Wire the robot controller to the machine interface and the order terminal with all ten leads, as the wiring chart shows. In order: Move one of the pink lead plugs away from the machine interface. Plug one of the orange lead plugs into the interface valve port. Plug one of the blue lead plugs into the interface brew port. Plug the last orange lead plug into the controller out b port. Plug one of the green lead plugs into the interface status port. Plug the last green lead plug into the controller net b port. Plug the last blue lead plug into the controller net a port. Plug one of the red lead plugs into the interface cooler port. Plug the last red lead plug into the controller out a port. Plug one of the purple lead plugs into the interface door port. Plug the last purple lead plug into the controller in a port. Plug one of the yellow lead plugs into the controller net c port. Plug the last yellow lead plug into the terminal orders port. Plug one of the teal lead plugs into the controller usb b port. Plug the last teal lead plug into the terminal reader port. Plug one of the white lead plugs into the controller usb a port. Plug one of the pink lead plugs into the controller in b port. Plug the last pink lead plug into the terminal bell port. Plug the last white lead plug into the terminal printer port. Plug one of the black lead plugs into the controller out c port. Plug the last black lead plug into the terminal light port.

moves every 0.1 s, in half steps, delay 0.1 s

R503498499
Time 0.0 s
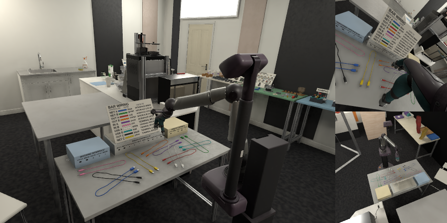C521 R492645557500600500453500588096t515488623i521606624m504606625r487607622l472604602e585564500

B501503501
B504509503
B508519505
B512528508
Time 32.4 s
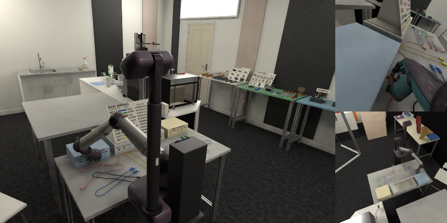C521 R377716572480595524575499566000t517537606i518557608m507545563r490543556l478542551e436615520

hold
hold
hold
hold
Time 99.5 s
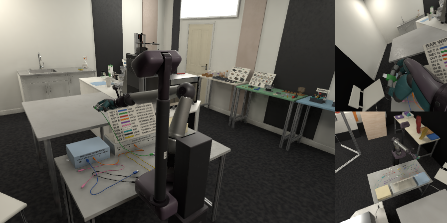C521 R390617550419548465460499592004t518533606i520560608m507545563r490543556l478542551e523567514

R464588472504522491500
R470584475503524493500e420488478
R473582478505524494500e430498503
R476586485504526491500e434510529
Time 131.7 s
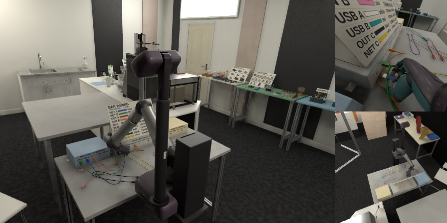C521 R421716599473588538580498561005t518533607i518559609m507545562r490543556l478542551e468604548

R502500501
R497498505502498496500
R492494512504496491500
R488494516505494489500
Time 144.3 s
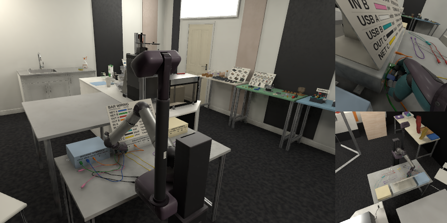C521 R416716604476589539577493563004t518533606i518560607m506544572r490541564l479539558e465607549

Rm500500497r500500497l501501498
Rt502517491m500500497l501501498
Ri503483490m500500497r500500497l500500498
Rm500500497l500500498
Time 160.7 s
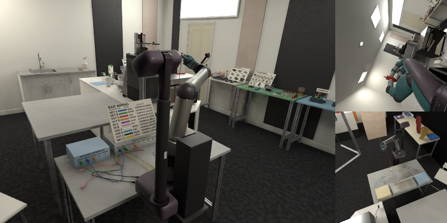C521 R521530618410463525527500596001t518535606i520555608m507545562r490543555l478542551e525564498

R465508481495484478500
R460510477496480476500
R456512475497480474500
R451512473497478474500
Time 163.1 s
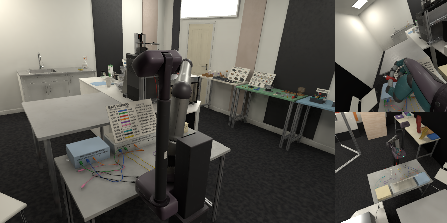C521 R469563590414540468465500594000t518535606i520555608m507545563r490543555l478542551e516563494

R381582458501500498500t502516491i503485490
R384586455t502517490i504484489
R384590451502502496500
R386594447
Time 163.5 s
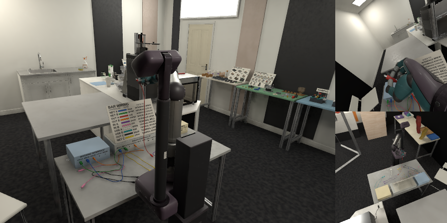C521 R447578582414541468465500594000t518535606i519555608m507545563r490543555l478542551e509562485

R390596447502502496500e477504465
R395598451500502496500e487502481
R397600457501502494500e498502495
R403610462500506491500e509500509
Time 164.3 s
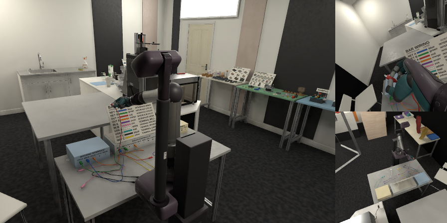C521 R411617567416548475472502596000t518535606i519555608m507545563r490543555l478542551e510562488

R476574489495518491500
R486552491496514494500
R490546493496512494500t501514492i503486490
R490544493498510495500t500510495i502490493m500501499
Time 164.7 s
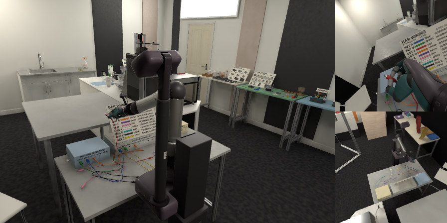C521 R406631565416551482483506598000t518535606i519555608m507545563r490543555l478542551e513563496

R490546493498510495500t500506497i501493495
R491542491498510495500
R495534496498510495500
R499528497498508495500m500500501
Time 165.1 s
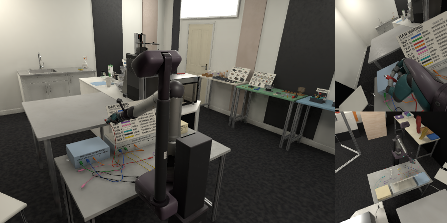C521 R404639564417554486489508599001t518535606i519555608m507546562r490543555l478542551e508563498

R501526498497508497500
R499528497497508497500
R499528497497508497500
R499528497497506497500
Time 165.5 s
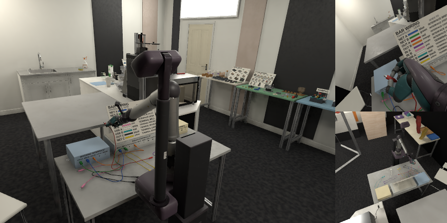C521 R403645564418556490494510599001t518535606i519555608m507546563r490543555l478542551e504563497

R500526500497506497500
R500526500497508497500
R501526498499508497500
R499530497499508497500
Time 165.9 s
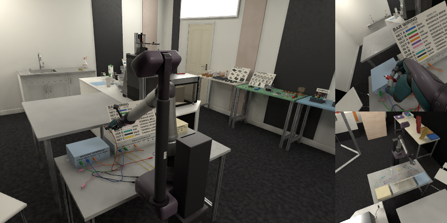C521 R403650564419558492499512599001t518535606i519555607m507546563r490543555l478542551e497564495

R501540498497512497500
R501550498495514496500
R501556498494516493500
R503558499494516493500
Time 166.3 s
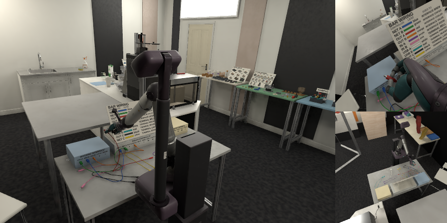C521 R402658564420559496506514599001t518535606i519555607m507546563r490543555l478542551e485566489

R503564499494518493500
R500588500491526491500
R494616499486536487500
R488636501483544483500
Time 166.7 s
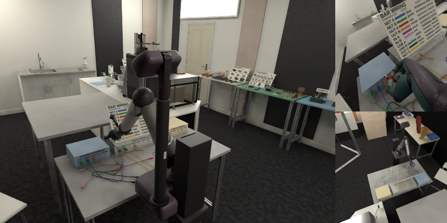C521 R402672564423564504520518596001t518535606i519555607m507546563r490543555l478542551e465575480

R483642503482548483500
R478632510482550483500t501508496i502492495
R473616516482552483500t501510495i502491494e421578527
R466592522482552483500t501512494i502489493e446554563
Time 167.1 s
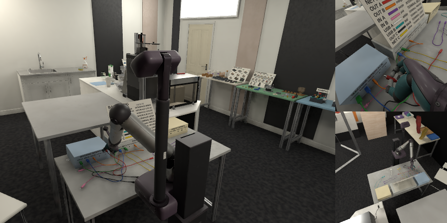C521 R398697566433573517549525584001t518535606i519555607m507546563r490543555l478542551e444593476

R459572527482550481500t501513493i502487492e462540591
R458556529482542483500t501515492i502486491e474536605
R462548531480534482500t501514492e481536608
R475538526481522484500t501512494i501489493e489530594
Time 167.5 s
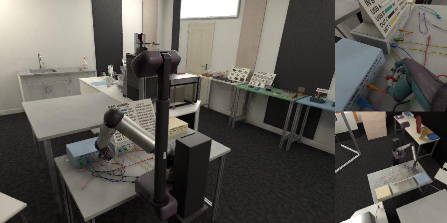C521 R391711571449582526573526563001t518535606i520555608m507546563r490543555l478542551e438600493

R484526519485510489500t501507496i501493495m500500499e497522573
R493514510491502496500i501493496e500512542
hold
R500500500497500501500m500499500
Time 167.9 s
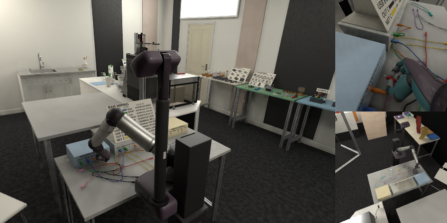C521 R389716574456587522579526556001t518535606i519555608m507546562r490543555l478542551e438603503

hold
hold
hold
hold
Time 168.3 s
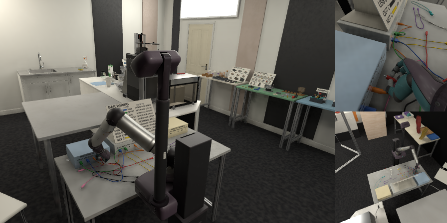C521 R388716574456587522579526555000t518535606i519555608m507545562r490543555l478542551e438603503

R506498501
hold
hold
R504496502
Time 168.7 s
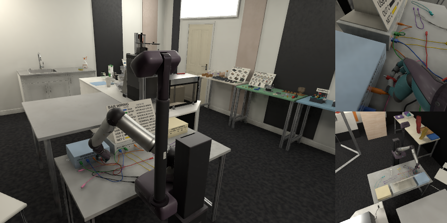C521 R389716574456587522579526555000t518535606i519556608m507545562r490543555l478542551e438603503

hold
hold
hold
R502498501497496497500
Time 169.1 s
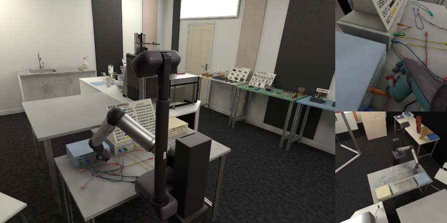C521 R389716574456587522579526555000t518535606i519556608m507545562r490543555l478542551e438602503

R502498505494492493500t500506497i502492495
R499496511491488491500e514498542
R499496513489488490500e517498550
R498494514489490490500e517500550
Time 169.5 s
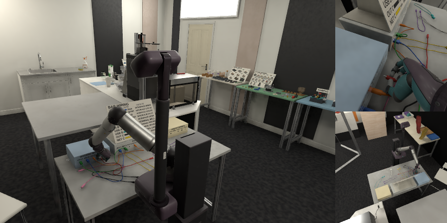C521 R389716575459590515577525559000t518535606i520556608m507545562r490543555l478542551e440602509

R496496514492490494500e511504543
R494498513495494496500e509506533
R494498513e505508527
R493496510e505508522
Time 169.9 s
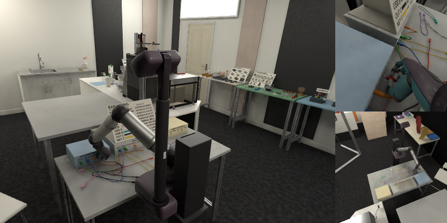C521 R387715578462592510575525561000t518535606i520556608m507545562r490543555l478542551e442603515

R493496510e504506520
hold
Rt500507497i501491494
Rt501509496i501489493
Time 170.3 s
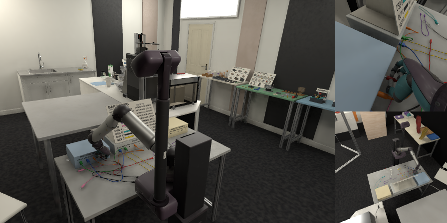C521 R386715579462592510576524561001t517535606i520556608m507545562r490543555l478542551e442603518

Rt502511495i502488492
Rt502513493i502486490
Rt503515492i502485489
Rt502513493i503487491
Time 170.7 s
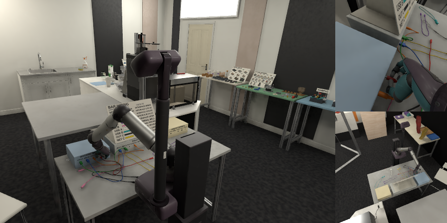C521 R386715579462592510575524561001t517534606i519556608m507545562r490543555l478542551e442603518

Rt502515492i503485490
R502498501t502514493i503486491
R498498504500502500500i503486490
R496496505500506500500t502516491i503485489e501510512
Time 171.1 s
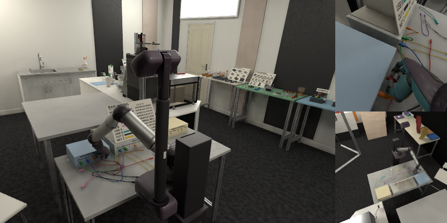C521 R386715579462592510576524561001t517535606i519556608m507545562r490543555l478542551e442603518

R492496507499508502500t503518490i504483487e501512518
R491496509499508502500t504520488i505481485e502514521
R490498511t504522486i505479483e502512521
R490498513t505523485i506478482e500514520
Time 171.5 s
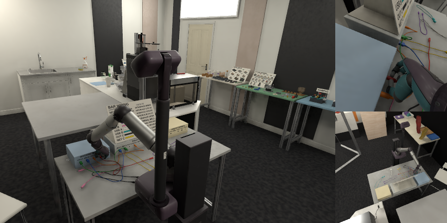C521 R385715579463592511578525557000t516535606i519556608m507545562r490543555l478542551e443605521

R490496513e500510513
Re499508511
hold
hold
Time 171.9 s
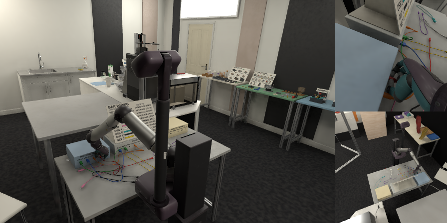C521 R385715580463592511578525557000t516535606i518556608m507545562r490543555l478542551e443606522

hold
R506490496t503512494i503487492e507490503
R516480485t500499500i500499500e518476504
R530458472502502501500t500498500i500502500e529454494
R550436464501508498500t499495500i499504499e538438480
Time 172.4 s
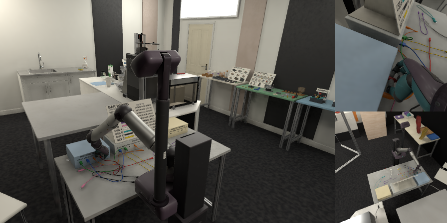C521 R385714579462592512578525557001t517534607i518557609m507545562r490543555l478542551e446602522

R578426465503518499500t500495500i499508499m500499503r500499502l500499501
R601436476503530497500t501497500i500506499m500498507r500498506l501498505
R622454493506546496500t501500500i500503500m500498507r500499504l500499504
R630474505508558493500m500499507r500498504l501498504
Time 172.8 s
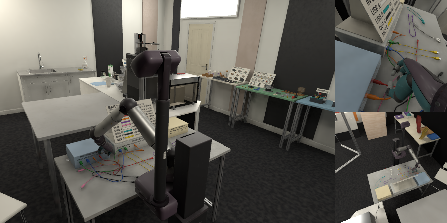C521 R400702574465592518585523547008t517530606i518563608m507543567r490541559l478540553e455589517

R626490514509566491500m500501505r500499505l500499504
R619498520509570491500m500501504l501499504
R611502523507572490500r500501503e504510529
R605504525506572487500r500500502l501500502e509518546
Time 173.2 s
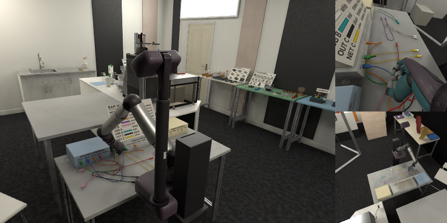C521 R422700578480592535598518511007t517531606i518563608m507543573r490540564l479539558e457587518

R601508529506570487500t501500500l500500501e513524561
R600512535504570486500m500500501e522530576
R603520534504570486500e530536587
R604526533501570487500e539542591
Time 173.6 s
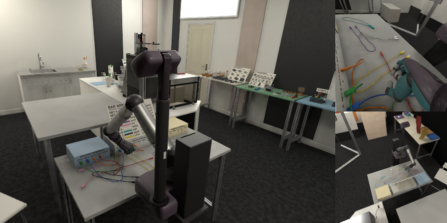C521 R441702584504591542594510468007t518531606i518563608m507543574r490540566l479539560e461592531

R606534529500568487500e548550597
R603540530499568488500e559558600
R593548528499560488500e557564595
R579552525498552490500e551564581
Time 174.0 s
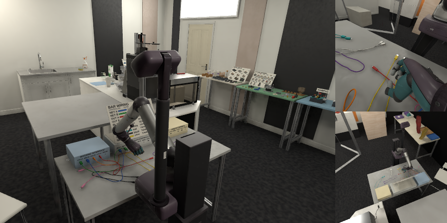C521 R460708589528589535573503432007t518531606i518563608m507543574r490540566l479539560e470602548

R556546517499538493500e541556563
R537536511499524497500
R520522505498512499500
hold
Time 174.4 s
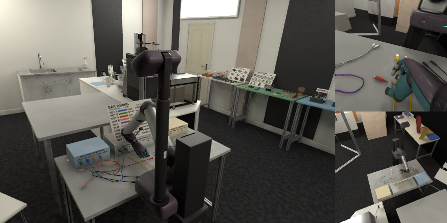C521 R470716592539588526556500417007t518531606i518563608m507543574r490540566l479539560e476609557

R502502501500502500500
hold
hold
R501498498
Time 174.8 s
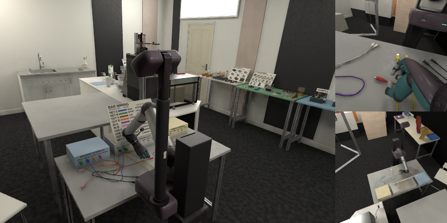C521 R470717592539588525555500416007t518531606i518563608m507543574r490540566l479539560e476610557

hold
hold
R502498496
hold
R501498498
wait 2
R510500507500498500500t499497500i499503499
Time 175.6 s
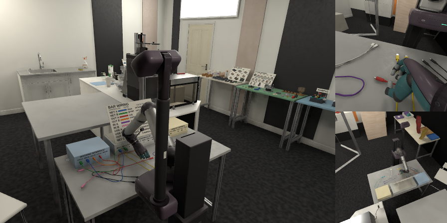C521 R470716592539588526555500417007t518531606i518563608m507543574r490540566l479539560e476610557

R522502515
R537510526500496500500t500497500
R542518528500496500500i500501500
R532530521
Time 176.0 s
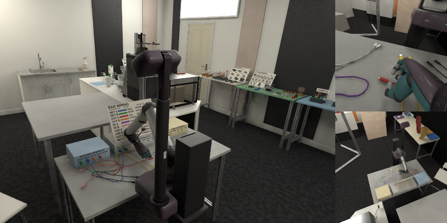C521 R475718596539588526557500418012t517528606i517566607m507543574r490540566l479539560e478611558

R516538512
R505536503
R503526499
hold
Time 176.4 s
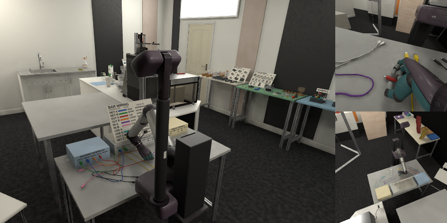C521 R477724598539588526557499418012t518528606i517566607m507543574r490540566l479539560e478615561

R502504496
hold
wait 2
R501502498t500505500i500495500
hold
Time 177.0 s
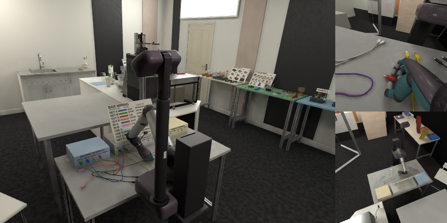C521 R477725597539588526557500418012t518528606i517566607m507543574r490540566l479539560e478616561

R501504498
Ri501495500
R503500499t500501500
Rt500501500i501495500
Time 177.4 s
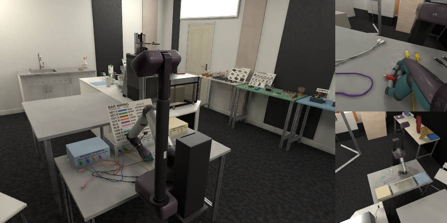C521 R477726597539588526557500418004t518533606i518560608m507543574r490540566l479539560e477616561

Rt499503500i500495500
Rt500501500i499500500
Rt501505497i501495497m500500499r500500499l500500499
Rt501511494i502489493m500500497r500500497l501500497
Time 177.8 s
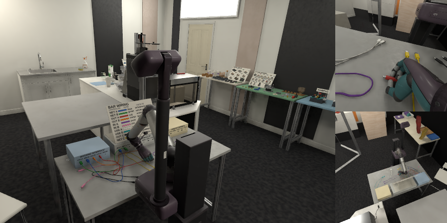C521 R477725597538588526557500418002t518534607i518558608m507543574r490540566l478539560e478616561

R501496498t502516491i504484490
R500490500t501514493i503487493m500500497r500500497l501501497
R498484499t501509496i502491496m500500497r500500497l501501497
R498478499t500507497i501493497m500500497
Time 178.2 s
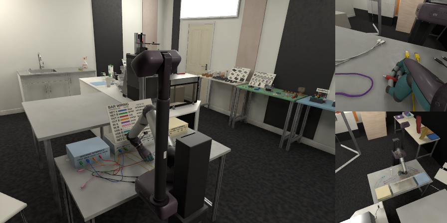C521 R477725597539588526557500418000t518535606i519556607m507543571r490540562l479539556e478615561

R498474499m500500497r500500497l500500498
R500472500i501493496m500500497r500501497l500500498
R501476498
R503480499m500500497r500501498l500501498
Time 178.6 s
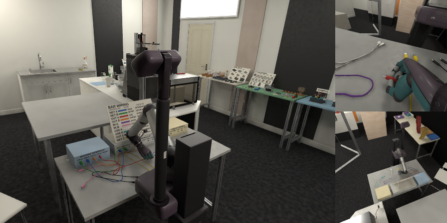C521 R477720597538588527557500418000t517535606i519556608m507544567r490540559l479540553e478612559

hold
hold
R501498498m500501498r500501499l500501499
hold
hold
